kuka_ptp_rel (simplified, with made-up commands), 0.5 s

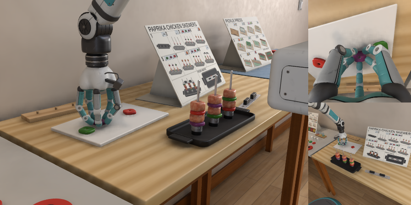R joints -5 56 81 0 43 -21, 679 56 29, 0 0 -100, 90 44 0, 30, tips 0 -22 146, 23 -8 146, 14 19 146, -14 19 147, -22 -7 146. Torso joints 780. Base. Camera 17 628 334, 61 -74 -29, -77 -63 0

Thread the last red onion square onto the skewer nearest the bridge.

PTP_REL {A1 0.06, A2 -3.79, A3 1.09, A4 -0.01, A5 2.71, A6 -0.05}
GRIP(15.4)
